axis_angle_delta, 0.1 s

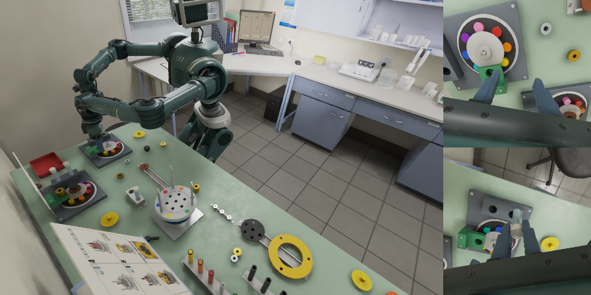R 520 -13 129, -1 0 -100, -58 -81 0, 18. L 521 170 102, 1 0 -100, -1 100 0, 56. Base. Camera 387 1051 739, -36 -69 -63, -91 41 7

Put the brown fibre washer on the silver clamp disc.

right position: -0.1 1.4 -0.4; rotation: 0.46 -0.84 -0.30 0.2; gripper: 0.0
left position: -4.4 2.9 -0.5; rotation: 0.01 0.01 -1.00 19.0
base: 0.0 0.0 0.0
